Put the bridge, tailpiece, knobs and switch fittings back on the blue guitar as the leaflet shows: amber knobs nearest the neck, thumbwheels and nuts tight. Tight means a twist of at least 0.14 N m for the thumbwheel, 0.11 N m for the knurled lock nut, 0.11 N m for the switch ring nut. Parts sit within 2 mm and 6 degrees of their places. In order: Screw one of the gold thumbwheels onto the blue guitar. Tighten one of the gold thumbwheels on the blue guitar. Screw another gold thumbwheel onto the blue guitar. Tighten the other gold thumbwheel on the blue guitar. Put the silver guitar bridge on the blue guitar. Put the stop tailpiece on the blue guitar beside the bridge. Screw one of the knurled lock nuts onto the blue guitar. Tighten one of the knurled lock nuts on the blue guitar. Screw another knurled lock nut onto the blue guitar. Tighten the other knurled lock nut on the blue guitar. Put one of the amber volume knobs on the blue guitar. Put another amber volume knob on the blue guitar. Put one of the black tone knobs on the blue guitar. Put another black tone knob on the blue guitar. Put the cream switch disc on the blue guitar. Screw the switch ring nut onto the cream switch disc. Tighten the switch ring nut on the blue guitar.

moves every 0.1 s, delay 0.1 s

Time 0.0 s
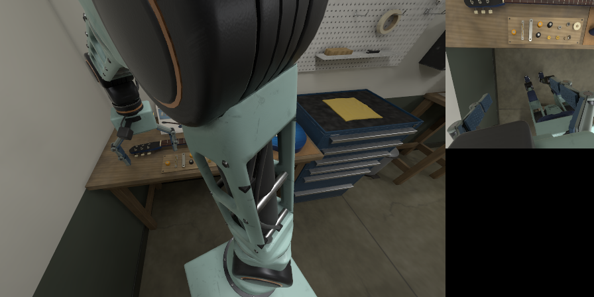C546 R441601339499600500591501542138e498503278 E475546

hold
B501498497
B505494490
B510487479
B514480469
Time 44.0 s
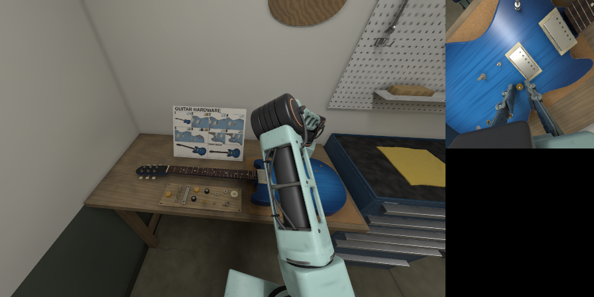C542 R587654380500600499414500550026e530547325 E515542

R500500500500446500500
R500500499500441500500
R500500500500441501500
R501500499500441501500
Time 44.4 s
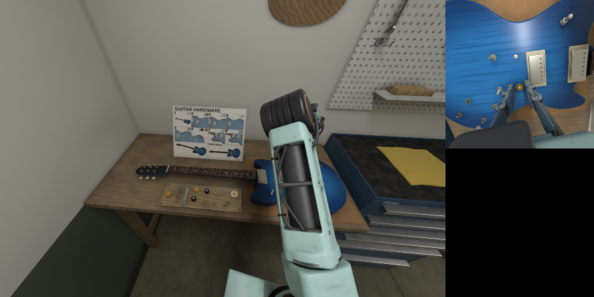C542 R587654380501600499403500475026e537542322 E515542

R501500500501440500500
R500500500501441500500
R499499500500439501500
R500500500500441501500
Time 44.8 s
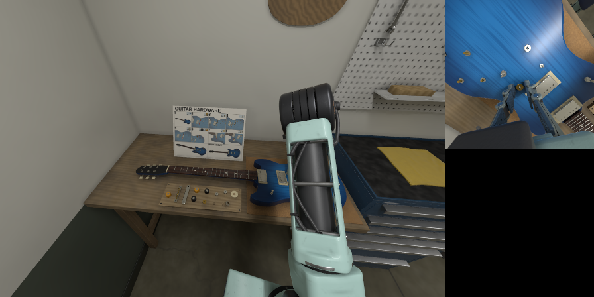C542 R587654380501600500461500408026e544538319 E515542

R500500500501442500500
R500500499500441500500
R500499500500440500500
R500500501500442501500
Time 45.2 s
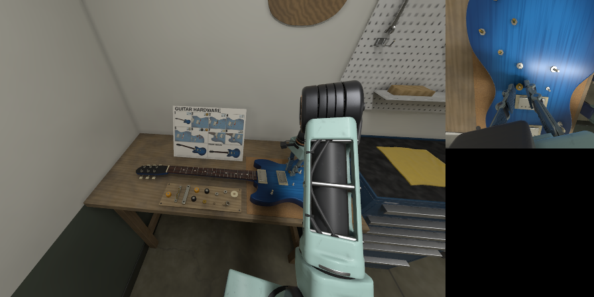C542 R587654380501600500547500412026e551535316 E515542

R500500500500454501500
R500500500500477500500
hold
hold
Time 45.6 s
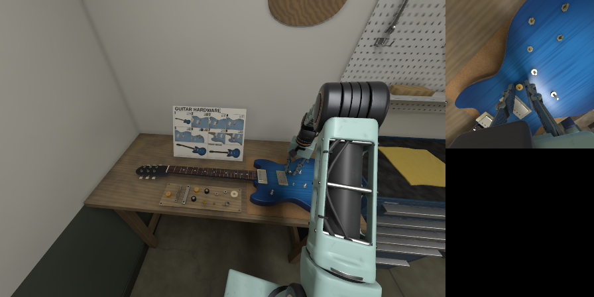C542 R587654380500600500586500448026e555535315 E515542

hold
hold
R500500500500500500474
hold
hold
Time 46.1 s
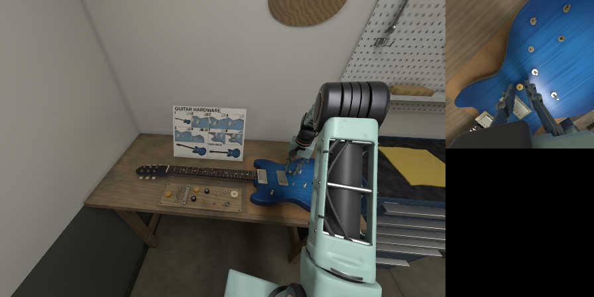C542 R587654380500600500585500448021e555535315 E515542

hold
hold
hold
hold
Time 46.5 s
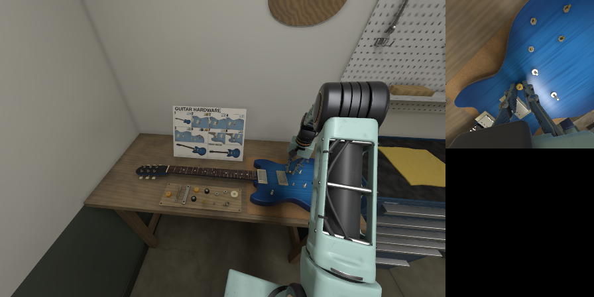C542 R586654380500600500585500448016e555535315 E515542

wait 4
R500500500500509500500
R500500500500525500500
R500500500500536500500
R500500500500539500500
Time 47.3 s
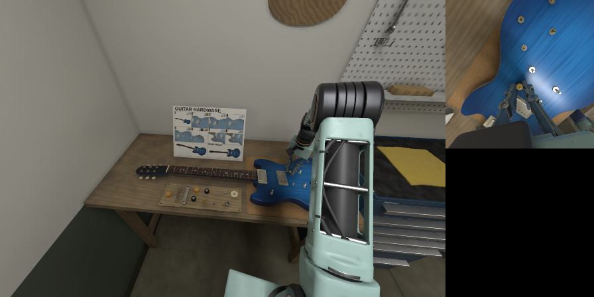C542 R586654380500600500565500424016e552535316 E515542

R500500500500540500500
R500500500500540500500
R500500500500539500500
R500500500500539500500
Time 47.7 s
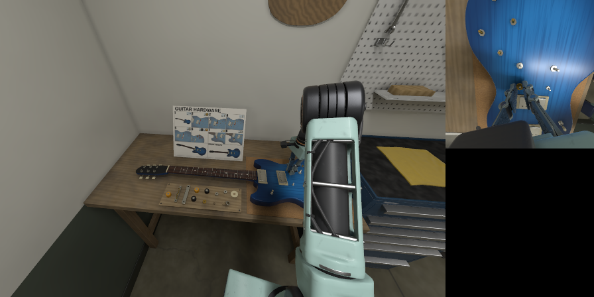C542 R587654380500600500510500400016e548536318 E515542

R500500500500539499500
R500500500499540499500
R500500500499540500500
R500500500500539500500
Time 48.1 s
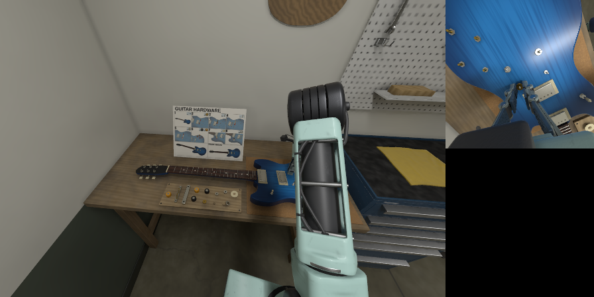C542 R587654380500600499452500412016e543538320 E515542

R500500500500539499500
R500500500499539500500
R500500500499539500500
R500500500500540500500
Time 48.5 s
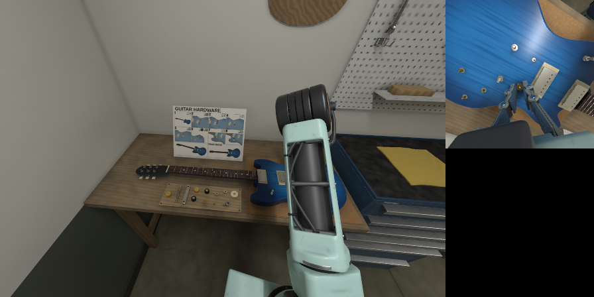C542 R587654381500600499411499454016e539541321 E515542

R500500500500539499500
R500500500499540500500
R500500500499540500500
R500500500500540500500
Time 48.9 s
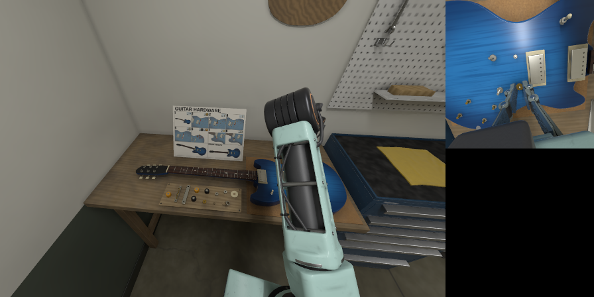C542 R587654380499600499401500512016e535543323 E515542

R500500500500539499500
R500500500499530500500
R500500500500515500500
hold
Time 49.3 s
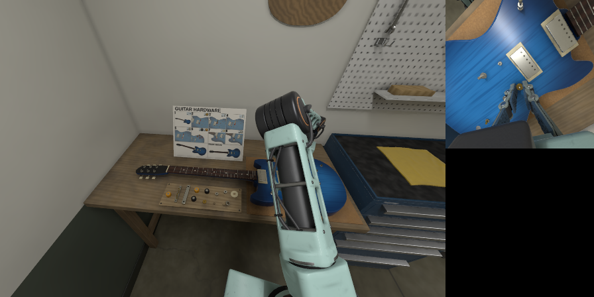C542 R587654380499600499415500552016e532545324 E515542

hold
R500500500500500500514
R500500500500500500510
hold
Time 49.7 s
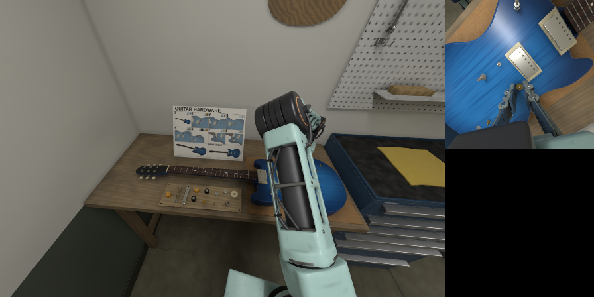C542 R587654380499600499415500553026e532545324 E515542

hold
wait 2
R500500500500487500500
R500500500500463500500
R500500500501446500500
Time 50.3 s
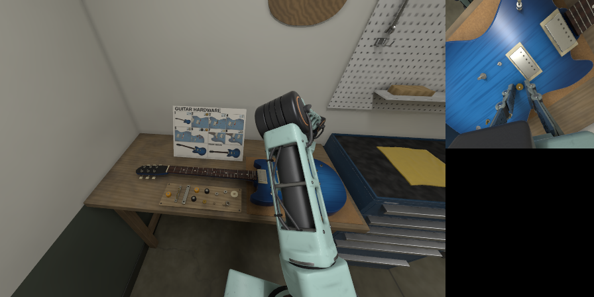C542 R587654380500600499408500539026e534544323 E515542

R500500500501441501500
R500500500500440500500
R500500500500441500500
R499500499500440500500
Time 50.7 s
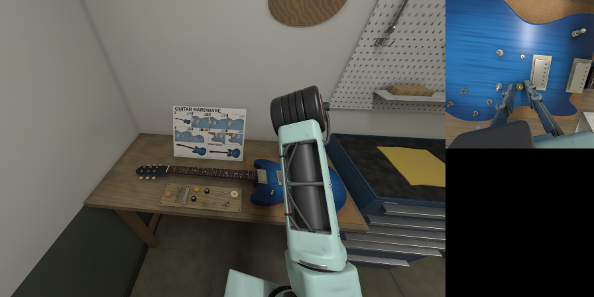C542 R587654381500600499411500454026e540540321 E515542

R501500499500441501500
R500500500500440501500
R500500501501440500500
R500500500501441500500
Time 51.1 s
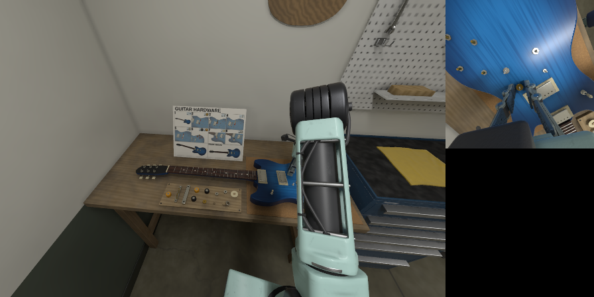C542 R587654380500600499481500402026e547537318 E515542

R500500500500441501500
R500500500500441501500
R500500500500440500500
R500500499500455500500
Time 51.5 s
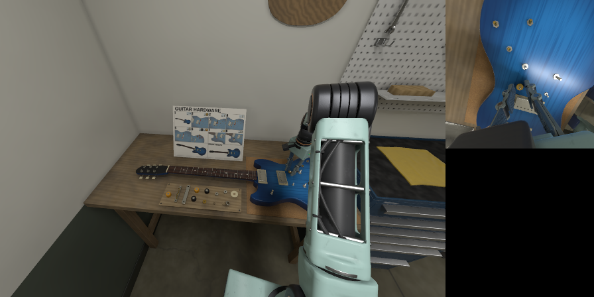C542 R586654380500600500565500424026e555535315 E515542

R499500497499478501500
hold
hold
hold
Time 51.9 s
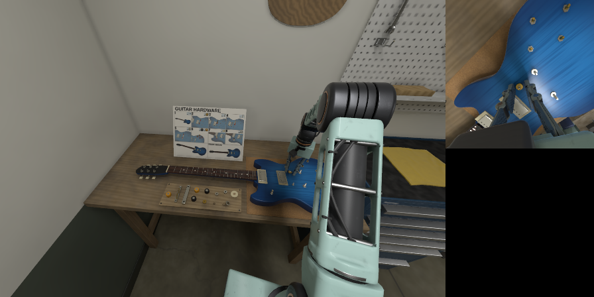C542 R587654380499600500585500448026e557535315 E515542

hold
R499500500500500500474
hold
hold
hold
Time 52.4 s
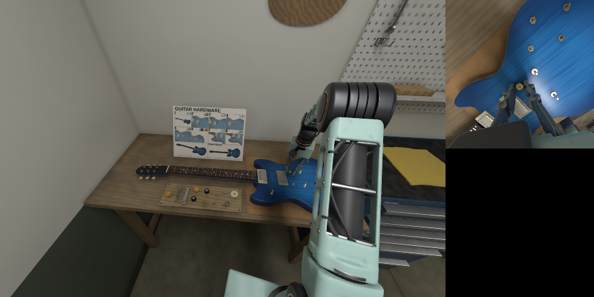C542 R586654380499600500585500448016e557535314 E515542

hold
hold
hold
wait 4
R500500500500509500500
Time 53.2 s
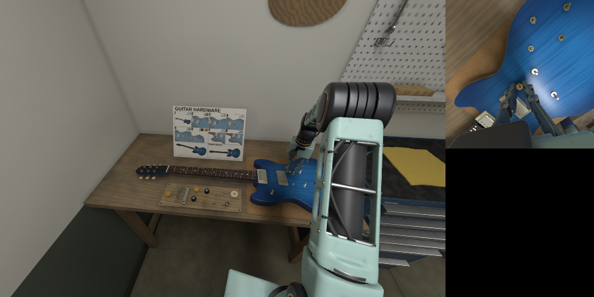C542 R586654380499600500585500448016e557535315 E515542

R500500500500525499500
R500500500500536499500
R500500500500539500500
R500500501500540500500
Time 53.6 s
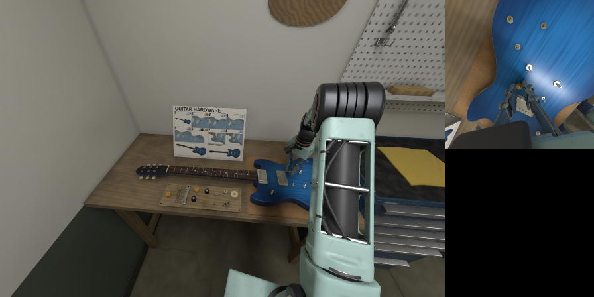C542 R586654380499600500552500415016e553535316 E515542

R500500501500540499500
R500500501500540499500
R500500500500540500500
R500500500500539500500
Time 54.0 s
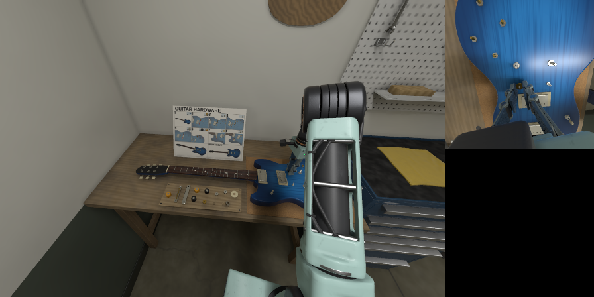C542 R586654380499600500495500400016e548536318 E515542

R500500500499539499500
R500500500499540499500
R500500500500540500500
R500500500500539500500
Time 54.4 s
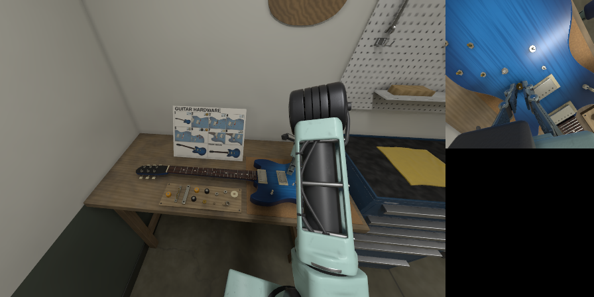C542 R587654381500600500439500421016e544538319 E515542

R500500500499539500500
R500500500499540500500
R500500500499540500500
R500500500499539500500
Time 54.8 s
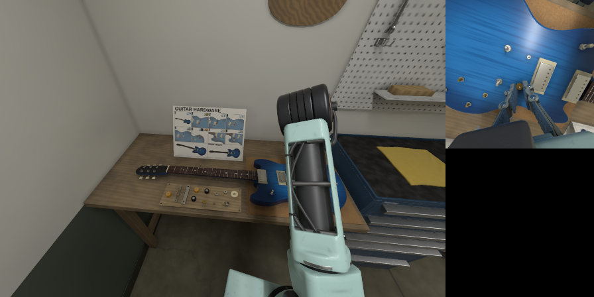C542 R587654381499600499405499468016e539541321 E515542

R500500500500539500500
R500500500500539499500
R500500500499539500500
R500500500499539500500
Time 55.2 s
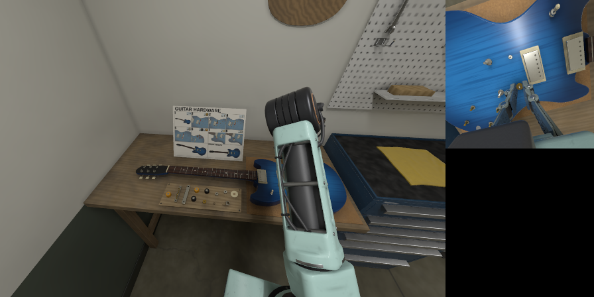C542 R587654381499600499404499527016e535543323 E515542

R500500499500530500500
R500500500500515500500
hold
hold
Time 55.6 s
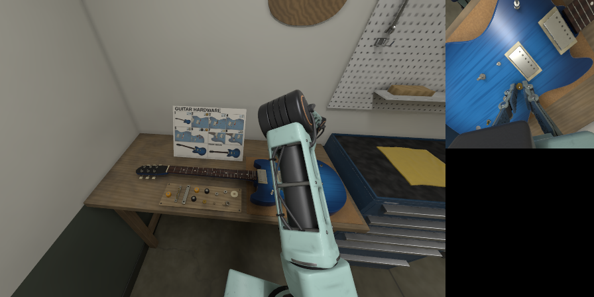C542 R587654381499600499415500553016e533545324 E515542

R500500500500500500515
R500500500500500500510
hold
hold
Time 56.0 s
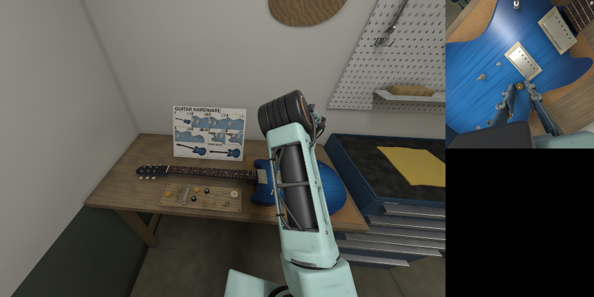C542 R587654381499600499415500553026e533545324 E515542

hold
hold
R500499500
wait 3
R500500500500487500500
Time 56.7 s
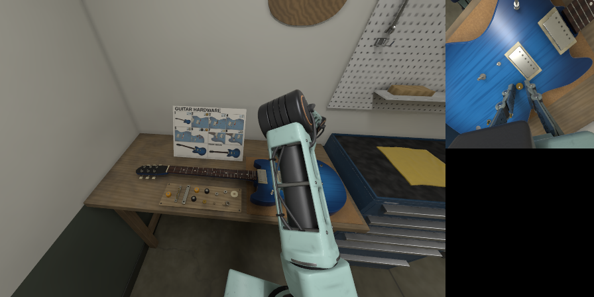C542 R587654381499600499415500553026e533544324 E515542

R500500500500463500500
R500500500500446500500
R500500499500441500500
R500500499500441501500
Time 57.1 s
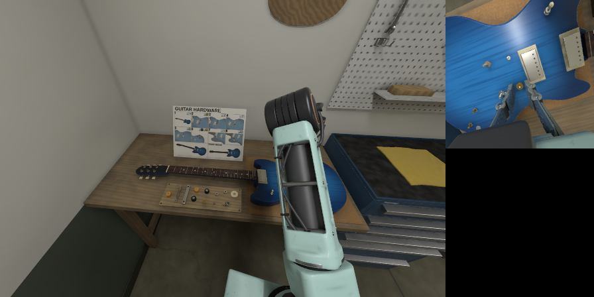C542 R587654381500600499400500497026e538541322 E515542

R500500499500442501500
R500500500501440501500
R500500500501440500500
R500499500500440500500
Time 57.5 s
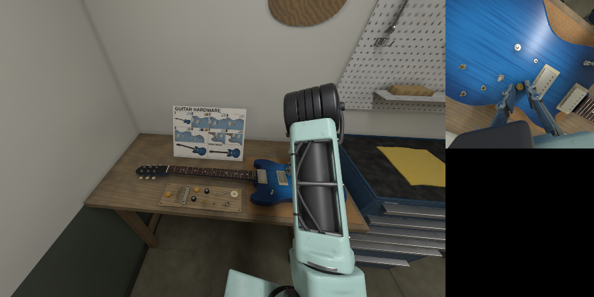C542 R587654380500600499440499420026e545538319 E515542

R499499500500440500500
R500500500500440501500
R500500499500441501500
R500500500500441500500
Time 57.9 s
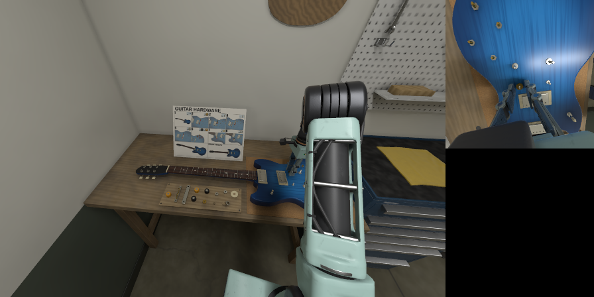C542 R587654380500600499525499403026e553535316 E515542

R500500500501441500500
R500500500500454501500
R500500500500479501500
R499500501500494500500
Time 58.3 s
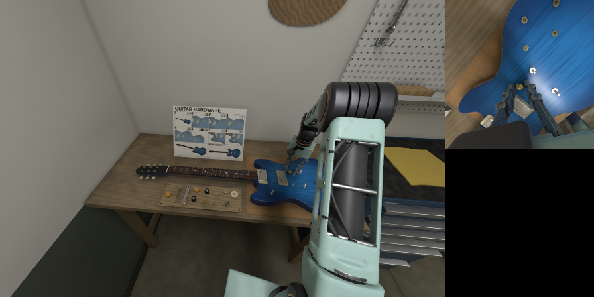C542 R586654380500600500584500446026e558534314 E515542

hold
hold
hold
hold
R500500500500501500474
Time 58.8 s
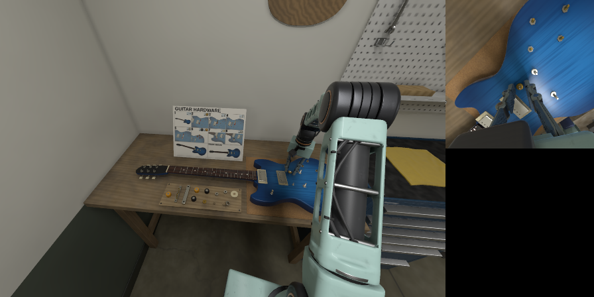C542 R586654380500600500585500447026e558534314 E515542

hold
R500501500500500500500
hold
hold
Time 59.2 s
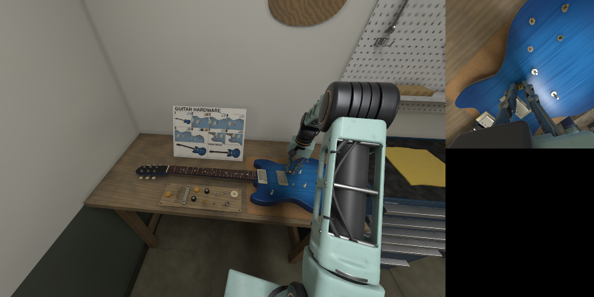C542 R586654380500600500585500447016e558534314 E515542

hold
hold
R500500500
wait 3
R500500500500509500500
R500500500500525500500
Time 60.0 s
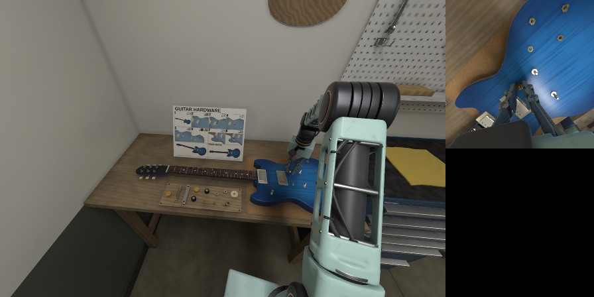C542 R586654380500600500584500445016e557534314 E515542

R500500500500535500500
R500500500500539500500
R500500500500540500500
R500500500500539500500
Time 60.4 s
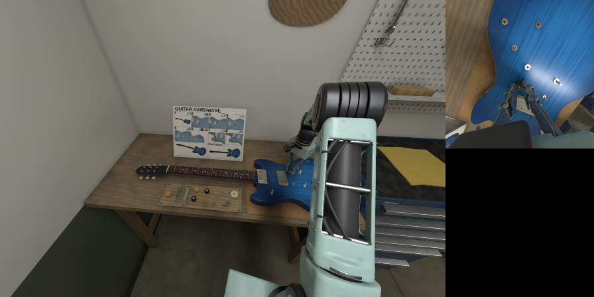C542 R586654380500600500545500411016e553535316 E515542

R500500500500540500500
R500500500499539500500
R500500500499539500500
R500500500500540499500
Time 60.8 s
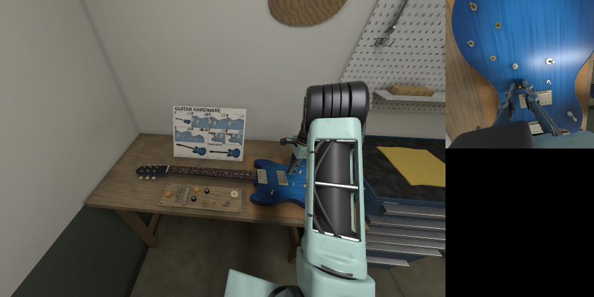C542 R587654380499600499487499401016e549537318 E515542

R500500500500540499500
R500500500499539500500
R500500500499540500500
R500500500500539499500
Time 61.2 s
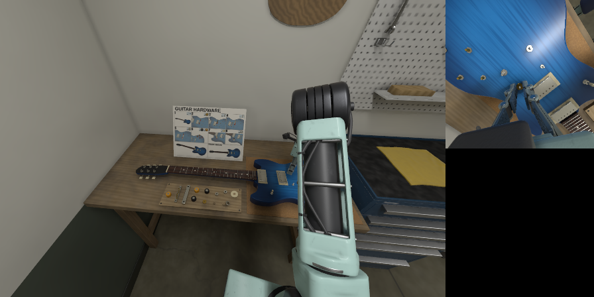C542 R587654381499600499433499426016e544538319 E515542

R500500500500539499500
R500500500499539500500
R500500500499540500500
R500500500500539500500
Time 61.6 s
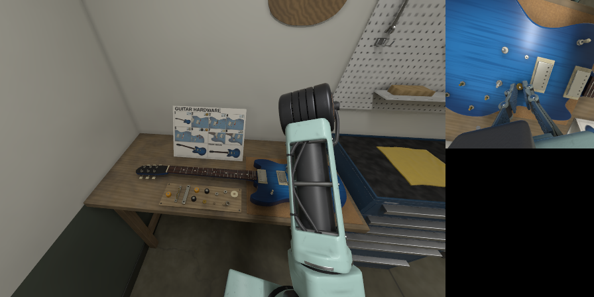C542 R587654380499600499403499476016e539540321 E515542

R500500500500539500500
R500500500499539500500
R500500500499539499500
R499502500499530499500
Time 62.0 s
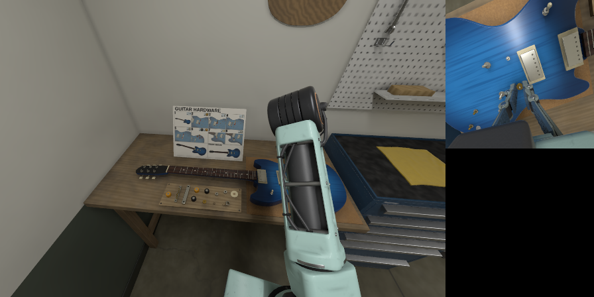C542 R587653381498600500406498535003e535543323 E515542

R500502500499515499500
hold
R500502499500500500500
hold
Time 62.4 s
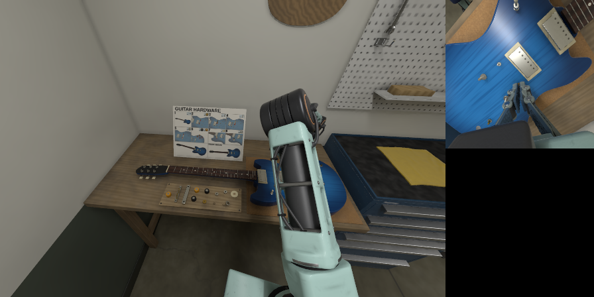C542 R587653381499600499416500554003e534543323 E515542

hold
R500500500500500500520
hold
hold
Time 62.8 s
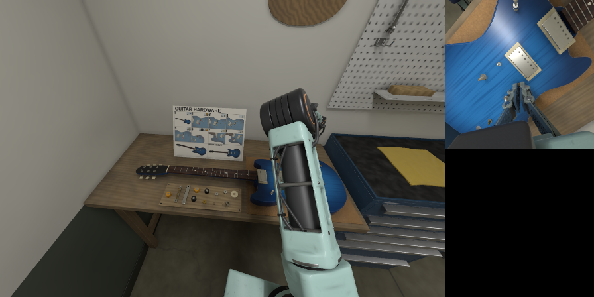C542 R587653380499600500416500554006e534543323 E515542

hold
hold
hold
hold
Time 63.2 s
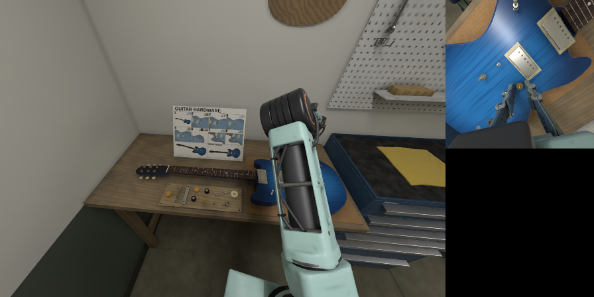C542 R587653380499600500416500554026e534543323 E515542

R500500500500486500500
R500500500500463500500
R500500500500447500500
R500500500500441500500
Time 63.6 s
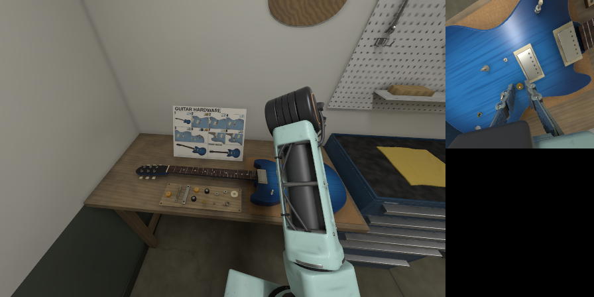C542 R587653380500600499400500510026e537541322 E515542

R499500500500440500500
R500500500501440501500
R500499500501440501500
R500499499500442500500
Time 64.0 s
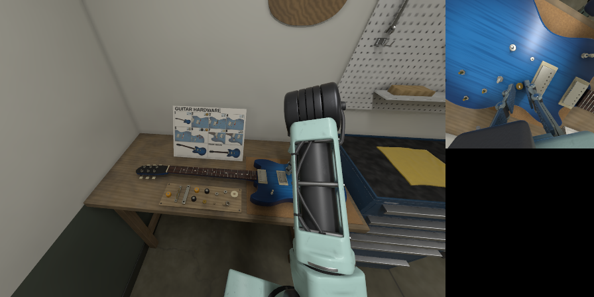C542 R587653381500600500431499428026e545538319 E515542

R500500500500441500500
R500501500500440500500
R501500500500441501500
R500499500500440501500
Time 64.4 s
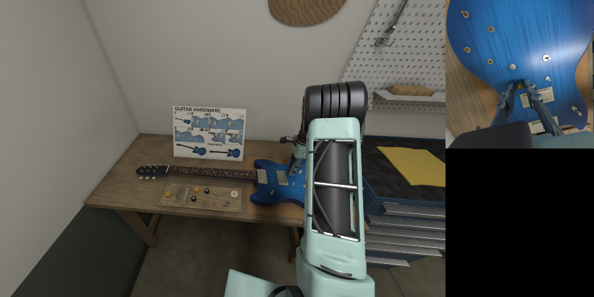C542 R587653380500600499514499401026e552535316 E515542

R500500500500441500500
R500500500501441500500
R500500500500454501500
R500500500500477500500
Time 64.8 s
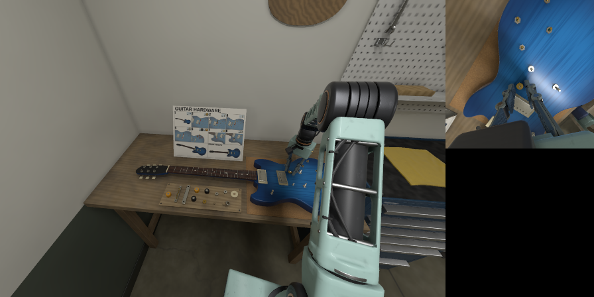C542 R587653380500600500582500442026e558534314 E515542

hold
R499500500
hold
hold
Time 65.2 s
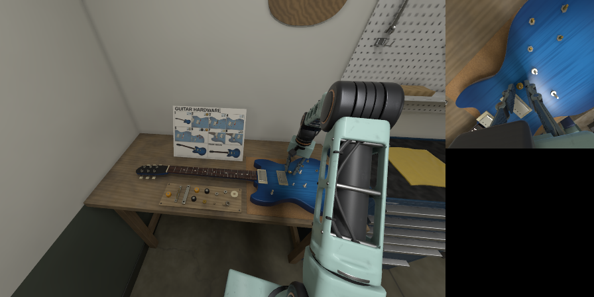C542 R586653380500600500584500446026e558534314 E515542

hold
R500500500500500500474
hold
hold
hold
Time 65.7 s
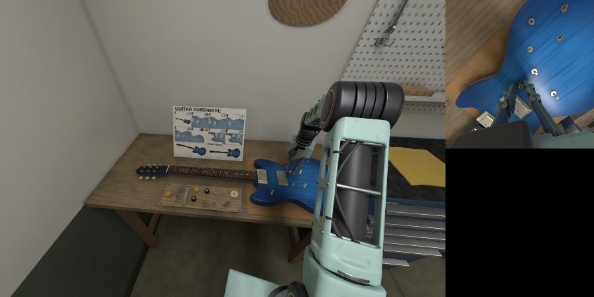C542 R587653380500600500584500446010e558534314 E515542

hold
hold
hold
hold
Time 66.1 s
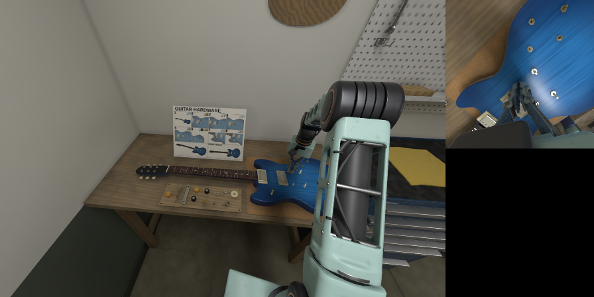C542 R586653380500600500584500446003e558534314 E515542

hold
hold
hold
R500500500500500500520
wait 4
